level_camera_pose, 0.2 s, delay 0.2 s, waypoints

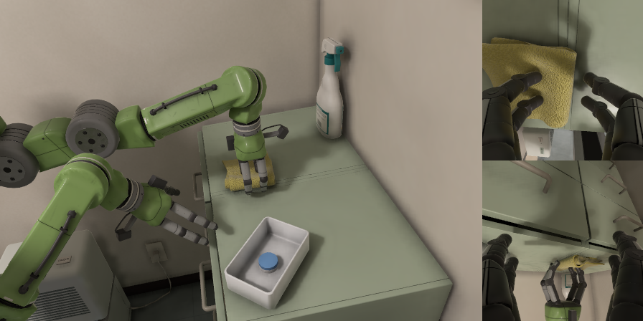R -180 551 568, 49 77 40, -63 -1 78, 126, tips 18 -74 147, 18 74 147, -18 74 147, -18 -74 147. L -36 564 688, -1 100 7, 14 7 -99, 53, tips 18 34 147, 18 -35 146, -18 -35 146, -18 35 147. Camera 556, -7 59 80, 99 11 0
R455638392549577540437499578126t500500500i500500500m500500500r500500500 L491641422499600507514507401053t500500500i500500500m500500500r500500500

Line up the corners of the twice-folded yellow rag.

R455638392549577540438500578126i500501500r500499500 L491641423499600507514507401043t500495500i500505500m500505500r500495500
